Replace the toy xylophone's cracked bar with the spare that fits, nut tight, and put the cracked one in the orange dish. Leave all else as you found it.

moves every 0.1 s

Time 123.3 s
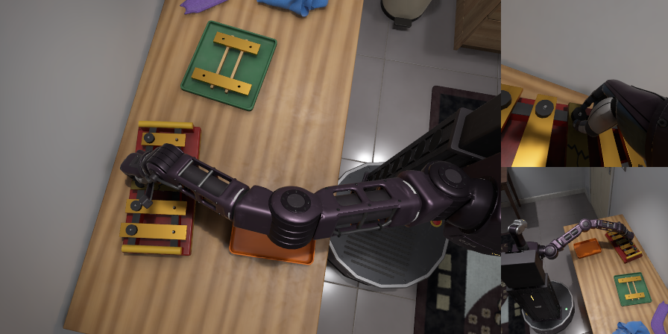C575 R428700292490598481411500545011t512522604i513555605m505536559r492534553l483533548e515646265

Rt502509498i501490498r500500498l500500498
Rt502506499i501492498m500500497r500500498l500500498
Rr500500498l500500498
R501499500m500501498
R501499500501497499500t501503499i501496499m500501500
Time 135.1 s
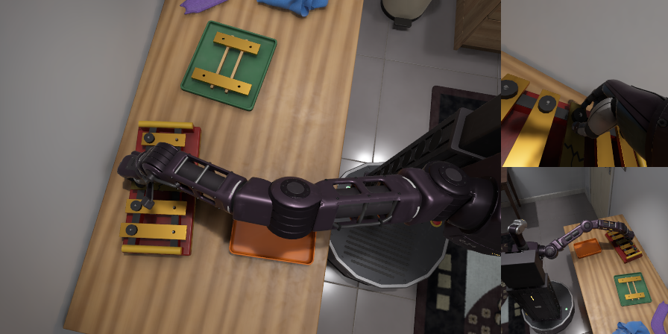C575 R428699292495599487406500534017t512518604i513560605m505536562r492534555l482533548e515644270

Rl501499502e500499505
R501499500499500501500l501500501
hold
Rl500500501
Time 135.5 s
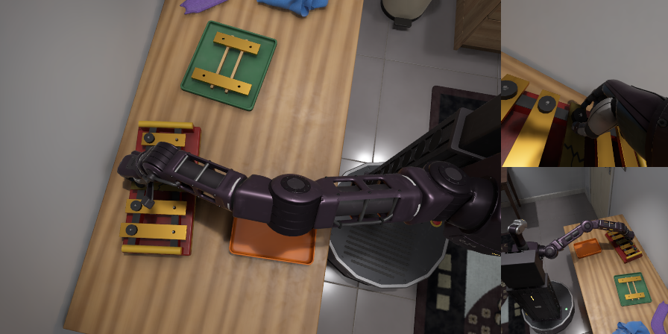C575 R427699292495599486406500534017t512518604i513560605m505536562r492534555l482533549e515643271

Rt501504500i500495500
hold
Rt501504500
Rt500499500i500495500
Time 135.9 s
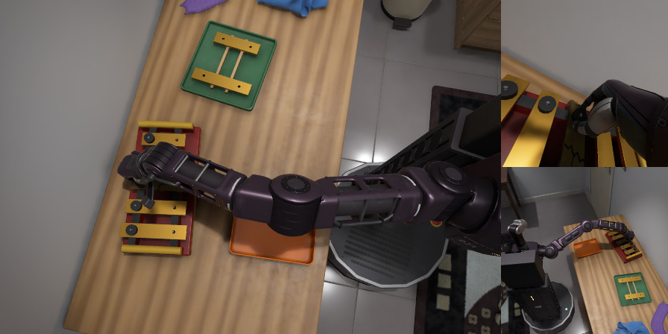C575 R427699292495599486406500534013t512520604i513556606m505536562r492534555l482533550e515643271

Rt500506499i500493498l500500499
Rt502520494i503480493m500500498r500500498l500500498
Rt504533487i505470485m500500497l501500498
Rt505535484i506468483r500500497l501500498
Rt505535484i506467482m500500497l501501498
R501499500500501500500m500500497r500500498
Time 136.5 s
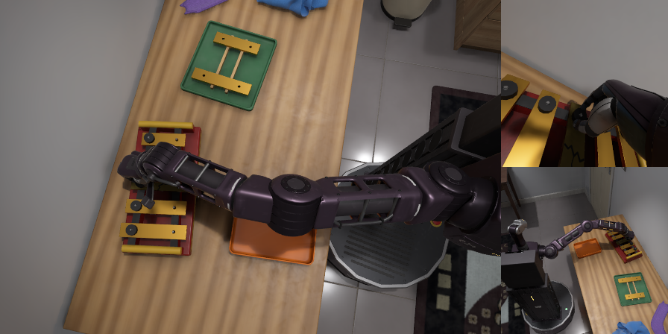C575 R427700292495599486406500534010t512522604i513553605m505536559r492534553l482533548e515643271

R501499500499503500500r500500498l500500498
R502499501497507501500t506535483m500500497r500500498l500500498e500505494
R504500501495510503500e499510485
R504500501496509503500m500500498r500500498l500500498e500510485
